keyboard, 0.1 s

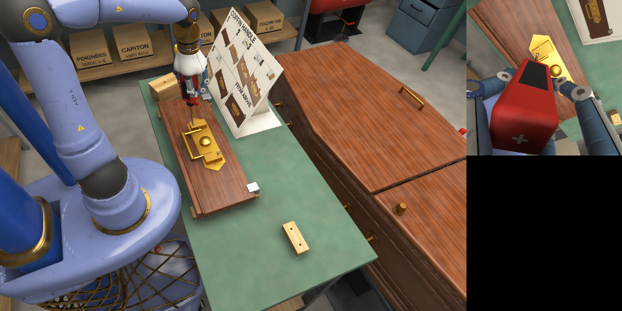R -105 591 693, 1 100 0, 77 -1 -63, 27, tips 0 -47 146, 11 3 147, 3 5 143. Base. Camera 809, 2 79 61, 100 -2 0

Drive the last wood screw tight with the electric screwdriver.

> r4 z7
